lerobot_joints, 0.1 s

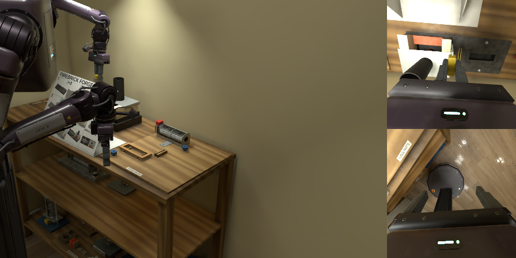R joints -22 8 -24 132 -6 -109 30, 287 -106 188, 0 0 -100, 0 -100 0, 110. L joints 47 104 -73 84 -71 14 -67, 247 635 232, -8 -7 -99, -64 77 0, 15. Torso joints 931. Base. Camera 312 -1205 776, 21 89 -41, 98 -21 6
{"right_j1.pos": -22.2, "right_j2.pos": 8.2, "right_j3.pos": -23.9, "right_j4.pos": 132.4, "right_j5.pos": -5.5, "right_j6.pos": -109.0, "right_j7.pos": 30.3, "right_grip.pos": 100, "left_j1.pos": 46.6, "left_j2.pos": 104.1, "left_j3.pos": -72.5, "left_j4.pos": 84.2, "left_j5.pos": -71.3, "left_j6.pos": 14.5, "left_j7.pos": -67.4, "left_grip.pos": 14, "t1.pos": 931.2, "forward.pos": 0.0, "left.pos": 0.0, "turn_left.pos": 0.0}

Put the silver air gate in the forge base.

{"right_j1.pos": -22.2, "right_j2.pos": 8.2, "right_j3.pos": -23.8, "right_j4.pos": 132.4, "right_j5.pos": -5.5, "right_j6.pos": -109.0, "right_j7.pos": 30.3, "right_grip.pos": 100, "left_j1.pos": 43.3, "left_j2.pos": 96.9, "left_j3.pos": -72.2, "left_j4.pos": 69.7, "left_j5.pos": -71.0, "left_j6.pos": 15.9, "left_j7.pos": -75.2, "left_grip.pos": 0, "t1.pos": 931.1, "forward.pos": 0.0, "left.pos": 0.0, "turn_left.pos": 0.0}
